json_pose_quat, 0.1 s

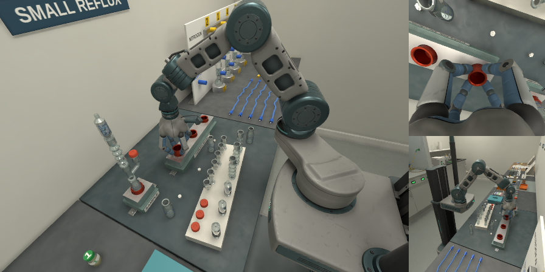R 558 -13 90, 1 1 -100, 40 92 2, 35, tips 0 -26 157, 27 0 157, 0 29 157, -27 0 157. Base. Camera 193 390 604, 38 -65 -66, -89 -45 -7
{"arm": {"position": [0.558, -0.013, 0.090], "rotation": [0.004, 0.203, 0.979, 0.008], "gripper": 0.035, "thumb": [0.000, -0.026, 0.157], "index": [0.027, 0.000, 0.157], "middle": [0.000, 0.029, 0.157], "ring": [-0.027, 0.000, 0.157]}, "base": [0.000, 0.000, 0.000]}

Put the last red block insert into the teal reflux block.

{"arm": {"position": [0.558, -0.013, 0.080], "rotation": [0.002, 0.147, 0.989, 0.005], "gripper": 0.020, "thumb": [0.000, -0.013, 0.151], "index": [0.008, 0.002, 0.149], "middle": [0.000, 0.008, 0.148], "ring": [-0.008, 0.002, 0.149]}}
